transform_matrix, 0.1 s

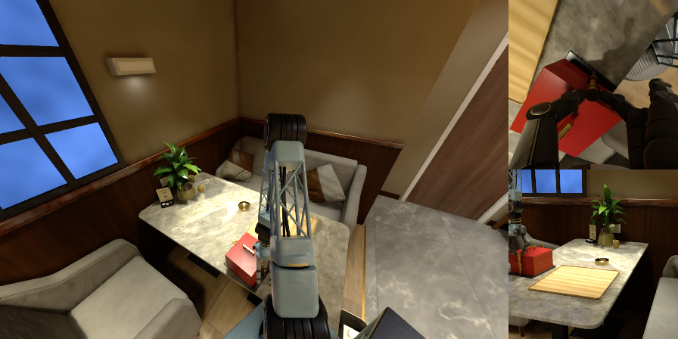R 383 -194 160, 1 0 -100, -78 63 0, 23, tips 0 -26 176, 30 103 173, 0 21 179, -30 103 173. Base. Camera 12 150 1090, 67 -50 -55, -60 -80 0
matrix: -0.627 -0.779 0.006 0.383 -0.779 0.627 0.001 -0.194 -0.005 -0.004 -1.000 0.160; gripper: 0.023; thumb: 0.000 -0.026 0.176; index: 0.030 0.103 0.173; middle: 0.000 0.021 0.179; ring: -0.030 0.103 0.173
base: 0.000 0.000 0.000

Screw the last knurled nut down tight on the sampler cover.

matrix: -0.626 -0.780 0.005 0.382 -0.780 0.626 0.001 -0.195 -0.004 -0.004 -1.000 0.161; thumb: 0.000 -0.026 0.175; index: 0.030 0.103 0.174; middle: 0.000 0.020 0.178; ring: -0.030 0.104 0.172
